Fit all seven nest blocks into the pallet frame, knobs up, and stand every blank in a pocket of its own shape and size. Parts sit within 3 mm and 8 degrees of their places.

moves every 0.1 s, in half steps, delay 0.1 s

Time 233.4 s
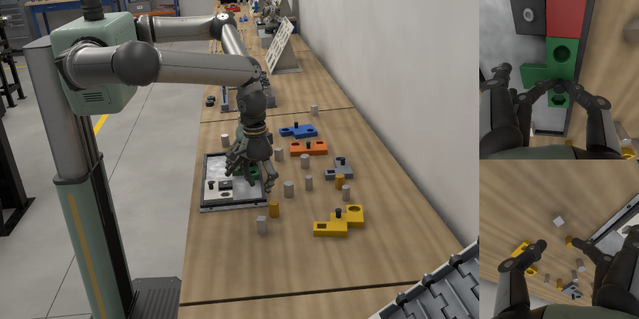C525 R502658537500600501432500573040t500470645i523602629m500528646r477599633e441561503 L496685629496600499600504501011t500516644i523419644m500487647r477420644e481578692

Lt500501500m500500499
Lm500500499
Lt500503500m500498500
Lt500509501i500492495m500491500r500492495
Lt500515501i500485491m500487500r500487492
Lt500519501i500484489m500488500r500486492
L498500502t500519501i500489492r500487491
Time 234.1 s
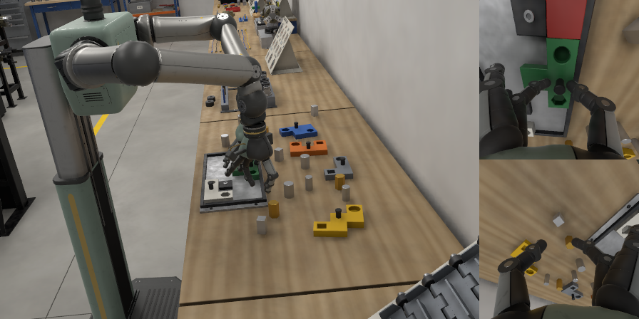C525 R502658537500600501432500573040t500470645i523602629m500528646r477599633e441561504 L496685629496600500600504501035t500527644i523405636m500475647r477408638e481578692

Lt500507500i500493494r500490492
Lt500498500
L496492500t500494500i500493494
L496484500i500496496r500498498
L498472502i500497497
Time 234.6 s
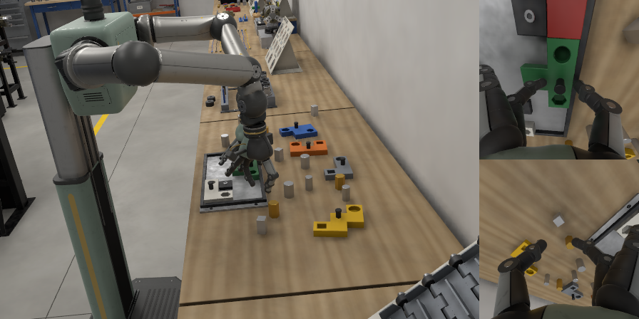C525 R502658537500600501432500573040t500470645i523602629m500528646r477599633e441561503 L496684629496600499600504501042t500531645i523399631m500472647r477398630e481578692

L500460504
L501450512500504500500
L506448524500508500500
L522460548500512500500
L538476567500518500500
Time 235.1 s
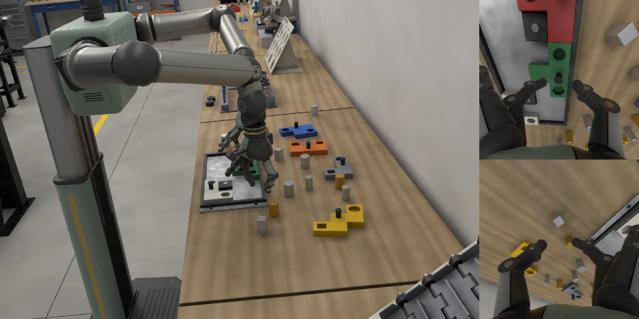C525 R502658537500600501432499573040t500470645i523602629m500528646r477599633e441561503 L498672634496600500600504495041t500530645i523398629m500472647r477398629e480570698

L543490579500524498500
L543498580500526498500
L547500580500524500500
L549500582500524500500e491486533
L550502584500526498500
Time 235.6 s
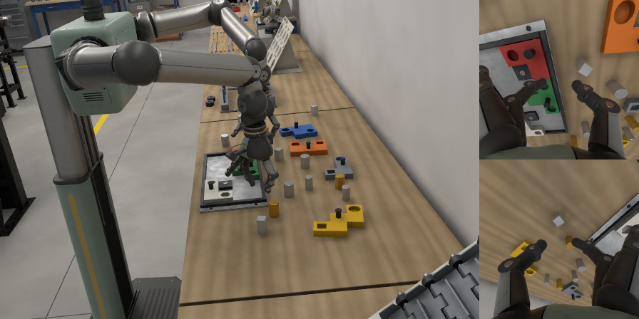C525 R502658537500600501432500573040t500470645i523602629m500528646r477599633e441561503 L511671656496600500596504473041t500530645i523398629m500472647r477398629e477566711

L548502586500526498500
L546500584500524498500
L548498584500524498500
L548494584500526498500
L545494582500526498500
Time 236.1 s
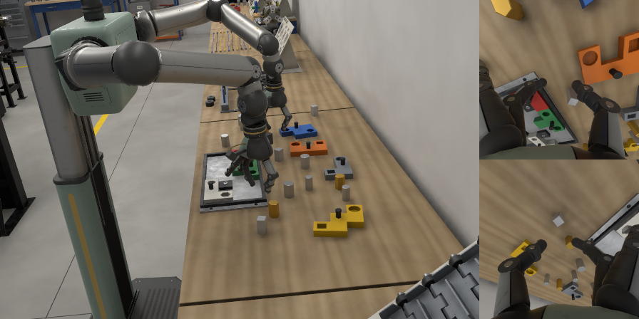C525 R502658537500600501432500573040t500470645i523602629m500528646r477599633e441561503 L525672678498600501587502450041t500530645i523398629m500472647r477398629e474564719

L543498582500524498500e495510516
L542502585500524498500e497520514
L542502587500526498500e499526508
L546502586500526498500
L545500580500524498500e507526485
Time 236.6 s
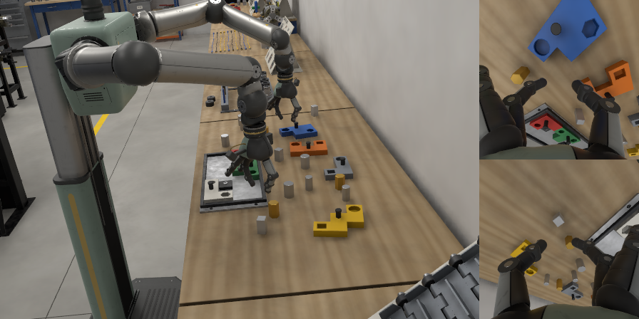C525 R502658537500600500432500573040t500470645i523602629m500528646r477599633e441561503 L537672702499600500572501431041t500530645i523398629m500472647r477398629e473568723

L542500569500524498500e512528475
L531520551500522500500e515542465
L519538532500518498500e515550467
L507546515500512498500e510550473
L501536506e506534479
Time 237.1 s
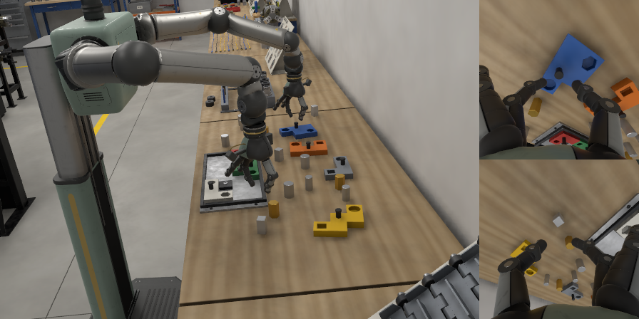C525 R502658537500600501432500573040t500470645i523602629m500528646r477599633e441560503 L546679714499600499559500419041t500530645i523398629m500472647r477398629e476578718

L494528501e505526486
L496512500e505514488
L496504500
hold
hold
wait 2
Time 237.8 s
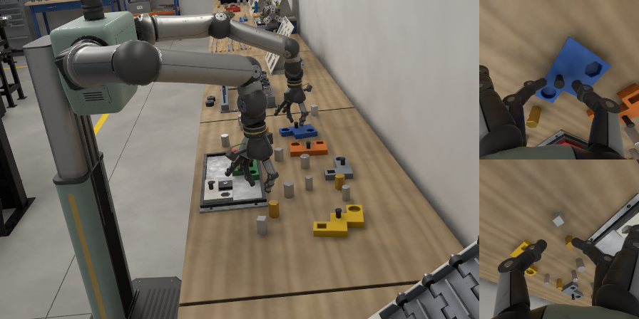C525 R502658537500600501432500573040t500470645i523602629m500528646r477599633e441561503 L545683714500600500559500419041t500530645i523398629m500472647r477398629e476580717

hold
L494498499
hold
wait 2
L494502501
L492508501
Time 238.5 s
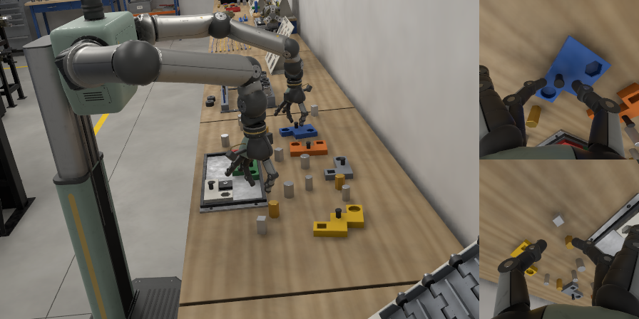C525 R502658537500600501432500573040t500470645i523602629m500528646r477599633e441561503 L545683714500600500559500419041t500530645i523398629m500472647r477398629e476580717

L492512501
L496510500
L496508500
L496506500
hold
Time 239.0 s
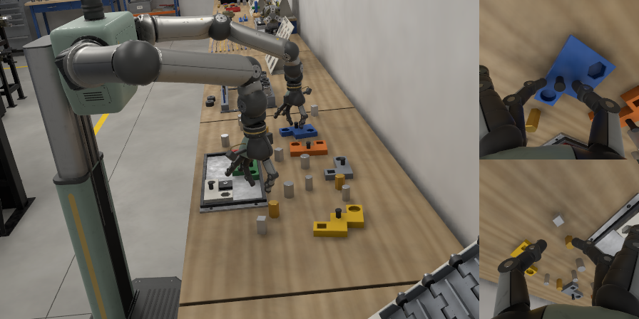C525 R502658537500600501432500573040t500470645i523602629m500528646r477599633e441561503 L545686714500600500559500419041t500530645i523398629m500472647r477398629e476582717

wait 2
L496498502t500497500m500503500
L496500502t500495500m500505500
Lm500505500
Lt500495500m500505500
Lt500495500m500505500
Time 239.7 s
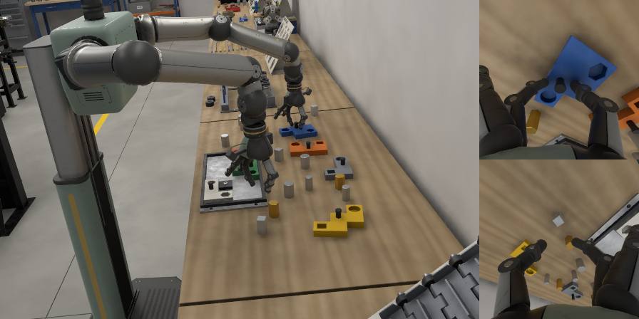C525 R502658537500600501432500573040t500470645i523602629m500528646r477599633e441561503 L545687714500600500559500419032t500526645i523398629m500477647r477398629e476583716

Lt500495500m500505500
Lt500495500m500505500
Lt500495500m500505500
Lt500495500m500505500
Lt500496500m500505500
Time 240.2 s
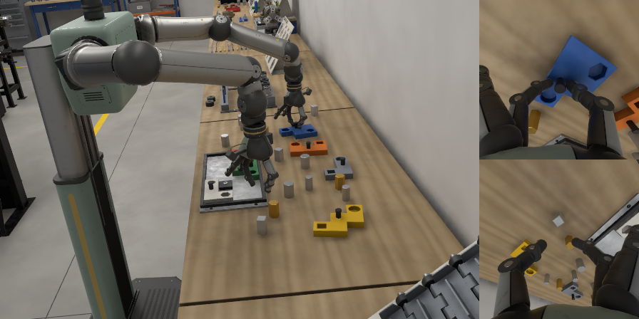C525 R502658537500600501432500573040t500470645i523602629m500528646r477599633e441561503 L545687714500600500559500419018t500519645i523398629m500484647r477398629e476583716

Lt500496500m500505500
Lt500501500m500505500
Lt500496498m500507497
Lt500486494i500505504m500521489r500503503
Lt500476489i500506505m500532480r500506505
L496498500t500474487i500506505m500534478r500506505
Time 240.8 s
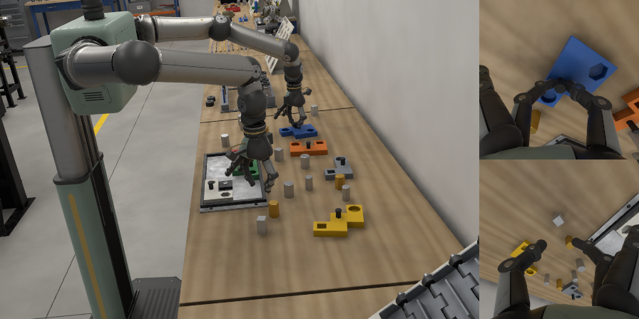C525 R502658537500600501432500573040t500470645i523602629m500528646r477599633e441561503 L545687714500600500559500419009t500516644i523400631m500489646r477399630e476583716

Li500506505m500534478r500506505
Li500506505m500535478r500506505
Li500507505r500507505
L496494500i500507504r500507504
L498490500i500506504r500507504
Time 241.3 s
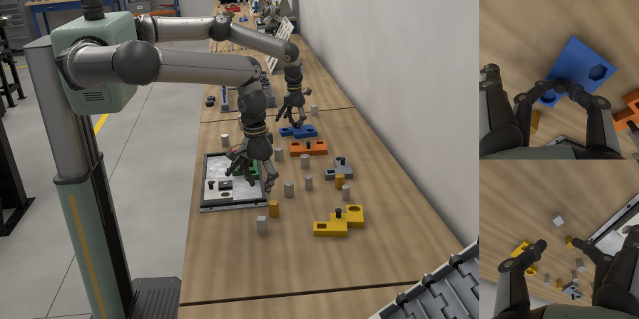C525 R502658537500600501432500573040t500470645i523602629m500528646r477599633e441561503 L545687714500600500559500419008t500515644i523409639m500489646r477409638e476583716

L498482500i500507504r500507504
L498474498i500507504r500507504
L496468498500500500500i500504502r500507503
L494460501i500503501
L496450502500496500500i500502501r500504502
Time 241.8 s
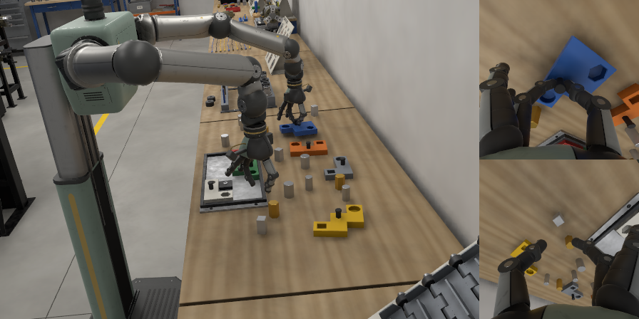C525 R502658537500600501432500573040t500470645i523602629m500528646r477599633e441561503 L545682714499600500559500419008t500515644i523418644m500489646r477420644e475578718

L494444501500490500500i500503501r500502501
L487440493498484500500
L477442488498478500500
L458454476500474500500
L441472465500472500500
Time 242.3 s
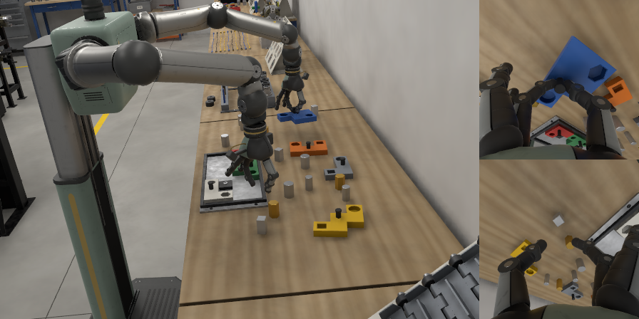C525 R502658537500600501432499573040t500470645i523602629m500528646r477599633e441561503 L542667712500600500570500428008t500515644i523422645m500489646r477423645e472569726

L436484457500474500500
L436492455500474500500
L438496455500474500500e488490519
L440496455498472500500e489486515
L442496455498472500500e493494509
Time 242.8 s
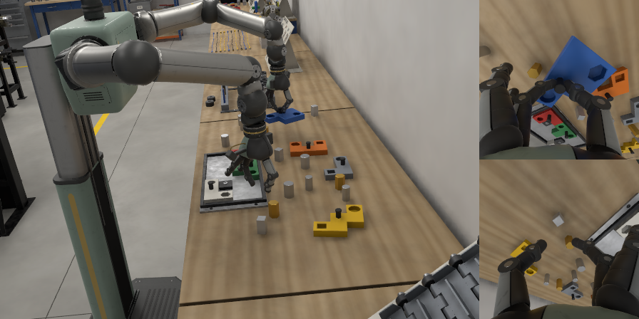C525 R502658537500600501432500573040t500470645i523602629m500528646r477599633e441561503 L526665700500600500585500448008t500515644i523422645m500489646r477423645e466566736

L438496453498472502500e495500507
L436494453500474500500e496490502
L431492452500474500500e498486500
L429498452500472500500e500498500
L433500452498472500500e504506496
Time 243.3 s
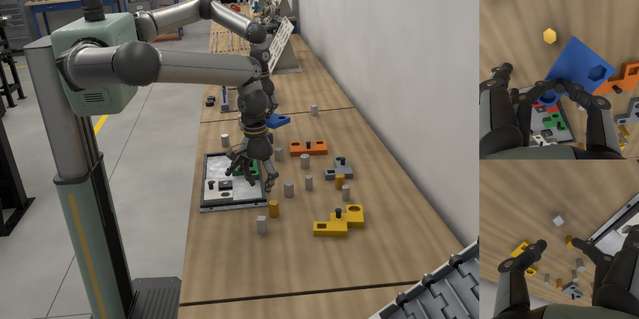C525 R502658537500600501432500573040t500470645i523602629m500528646r477599633e441561503 L509665687500600500596500471008t500515644i523422645m500489646r477423645e464565738

L435502452498472500500
L439500451500474500500
L437500451500474500500e514490477
L436498453500472500500e514484475
L436496455500472500500e514494475
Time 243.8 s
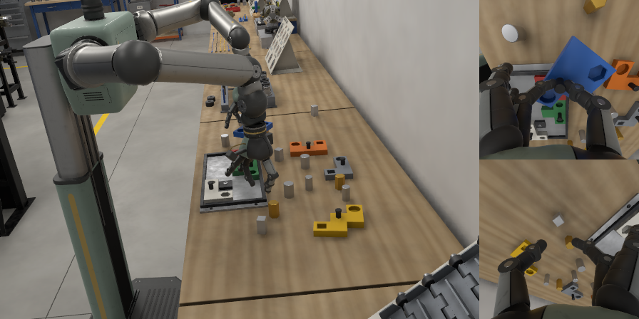C525 R502658537500600500432500573040t500470645i523602629m500528646r477599633e441561504 L492665674500600500600500497008t500515644i523422645m500489646r477423645e466564735

L436498455500472502500e516504475
L440496457498474500500e516506473
L440496459498474500500e516506473
L438496459500472500500e519498462
L436498455500472500500e522484450
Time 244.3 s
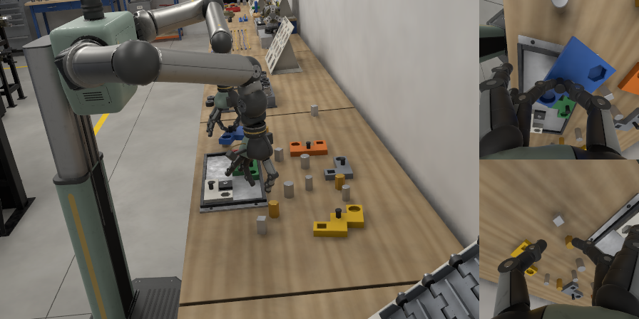C525 R502658537500600501432500573040t500470645i523602629m500528646r477599633e441561504 L476665662500600500597500523008t500515644i523422645m500489646r477423645e471564727

L438500455500474500500e521486446
L443504463500476500500e520500452
L453516470500478500500
L466526481500484500500
L479534492500490502500
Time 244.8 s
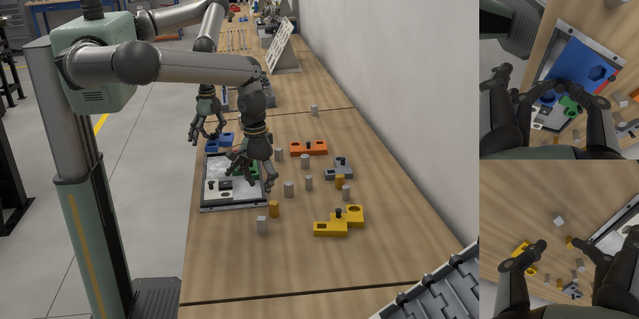C525 R502658537500600501432499573040t500470645i523602629m500528646r477599633e441561504 L462668651500600500590500544008t500515644i523422645m500489646r477423645e476566715

L492532499498496500500
L498528500
L498520502
L498512502
L498506502
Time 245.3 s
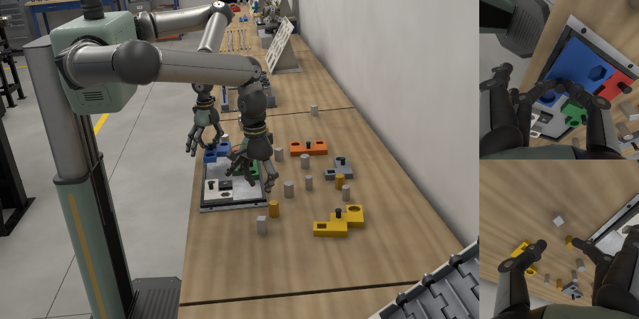C525 R502658537500600501432500573040t500470645i523602629m500528646r477599633e441560504 L460676651500600500589501547008t500515644i523422645m500489646r477423645e477571714

L498502502
hold
hold
hold
hold
hold
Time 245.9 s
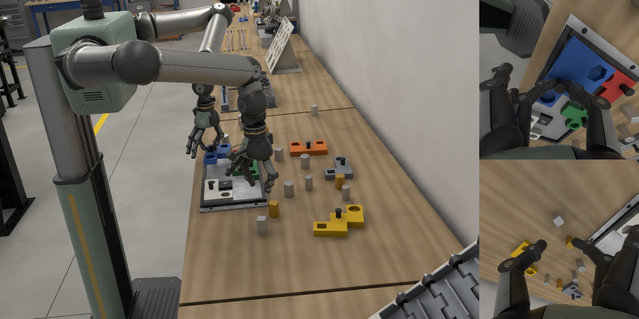C525 R502658537500600501432500573040t500470645i523602629m500528646r477599633e441561504 L460677651500600500589501546008t500515644i523422645m500489646r477423645e477572714

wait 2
L500498502502498498500
L500500500502496498500
L498500498502494498500
L496500498502494498500
L498502500502496498500
L498502502502496498500
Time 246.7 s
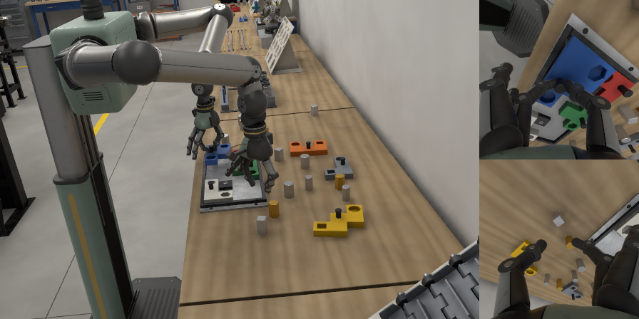C525 R502658537500600501432500573040t500470645i523602629m500528646r477599633e441561504 L461678650501600501587499550008t500515644i523422645m500489646r477423645e478573711

L498502502
L498502502
L498502502
hold
hold
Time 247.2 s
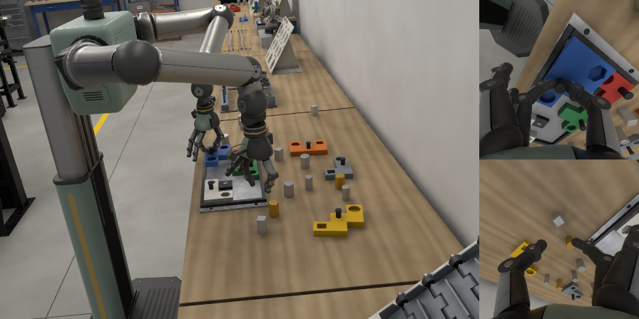C525 R502658537500600501432500573040t500470645i523602629m500528646r477599633e441561504 L461679650501600502586498551008t500515644i523422645m500489646r477423645e478574711

L498496502
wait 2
L496498502
L496502502
L496504502
L498506502
L498508500
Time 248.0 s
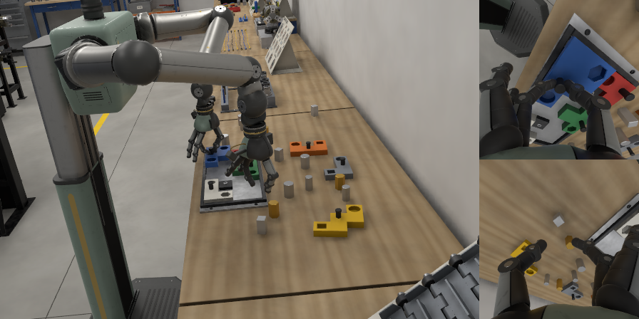C525 R502658537500600501432500573040t500470645i523602629m500528646r477599633e441561504 L460680650502600502586498551008t500515644i523422645m500489646r477423645e478574711

L496508500
L496506500
L496504500
L498504502
L498506502
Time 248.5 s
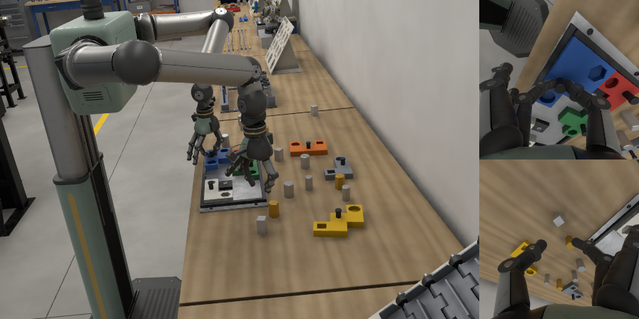C525 R502658537500600501432500573040t500470645i523602629m500528646r477599633e441560504 L460683650502600502586498551008t500515644i523422645m500490646r477423645e478576710

L498508504
L498506502
L496506502
hold
hold
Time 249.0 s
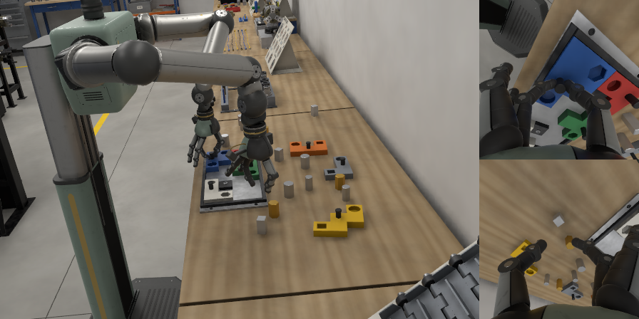C525 R502658537500600501432499573040t500470645i523602629m500528646r477599633e441560504 L460685650502600502586498551008t500515644i523422645m500490646r477423645e478578710

hold
L496500502t500481491m500527485
Lt500493497m500510496
Lt500501500m500500501
Lm500499500
hold
Lt500500499m500499500
Lt500502500m500497500
Lt500507500i500492496m500490500r500492496
Lt500512500i500486492m500485500r500484491
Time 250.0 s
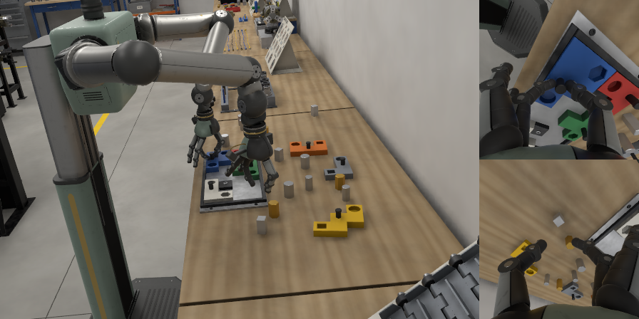C525 R502658537500600501432499573040t500470645i523602629m500528646r477599633e441561504 L460685650502600502586498551017t500520645i523420644m500485646r477421644e478578710

Lt500512500i500486492m500481500r500483490
Lt500508500i500487491m500483500r500485490
Lt500503500i500489492m500487500r500490493
Lt500499500i500491493m500498500r500493495
Lt500499500m500505501
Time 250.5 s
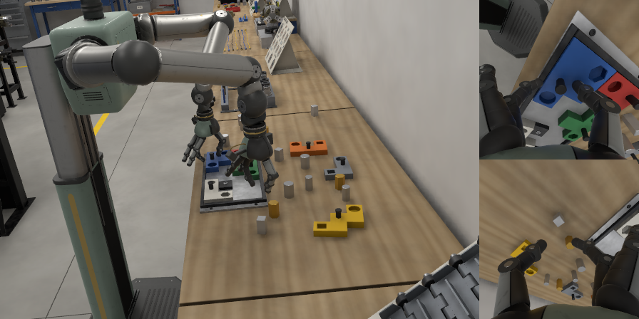C525 R502658537500600501432499573040t500470645i523602629m500528646r477599633e441561504 L460685650502600502586498551048t500530645i523400631m500465646r477399631e478578710

L500496502m500507501
L500492500r500498498e502490500
L498490500e502488498
L496486502
L498480502
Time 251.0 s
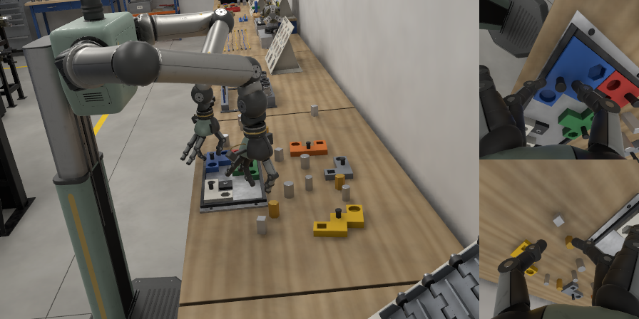C525 R502658537500600501432500573040t500470645i523602629m500528646r477599633e441561503 L460683650502600502586498551041t500530645i523398630m500472647r477399631e478576710

L498478502
L498476502
L500472502500502500500
L500470504500508500500
L503468506500516500500
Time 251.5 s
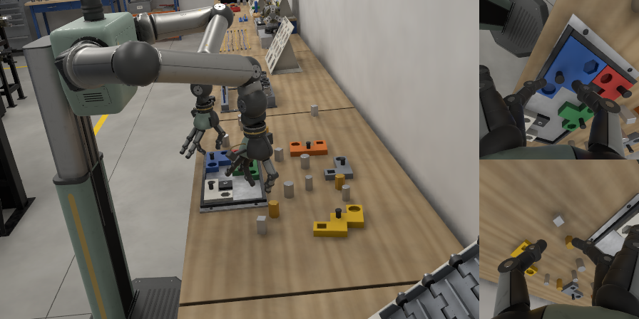C525 R502658537500600501432499573040t500470645i523602629m500528646r477599633e441561504 L460676651502600502587498549040t500530645i523398630m500472647r477399631e478571711

L510464505500522500500
L515468509500530500500
L521474512500534500500
L525482516498536500500
L532488517498536500500e488480525
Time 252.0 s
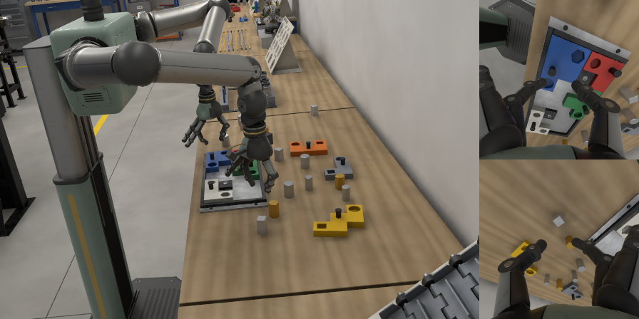C525 R502658537500600501432499573040t500470645i523602629m500528646r477599633e441561504 L466669653502600501597498523040t500530645i523398630m500472647r477399631e475565717

L532494519500536500500
L534494519500536500500
L532496517500536500500
L534498517500536500500
L532498517500536500500
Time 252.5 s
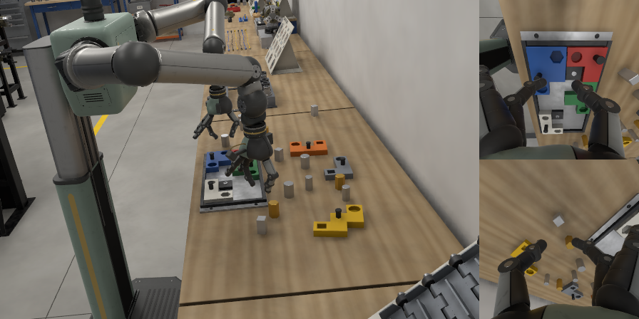C525 R502658537500600501432500573040t500470645i523602629m500528646r477599633e441561503 L475668657502600500599498489040t500530645i523398630m500472647r477399631e473562722

L532498519500536500500
L532500519500536500500
L532500517500536500500
L532500517500536500500
L532500519500536500500e496492504
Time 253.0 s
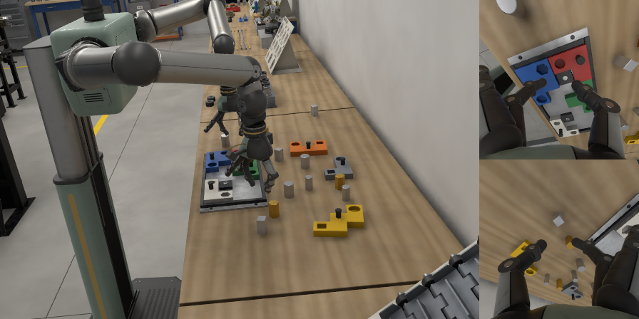C525 R502658537500600501432500573040t500470645i523602629m500528646r477599633e441561503 L484668662501600500590499456040t500530645i523398630m500472647r477399631e471561725

L532502519500536500500e497492506
L532502519500536500500e498494504
L532500519500536500500
L534498517500536500500
L532500517500534500500
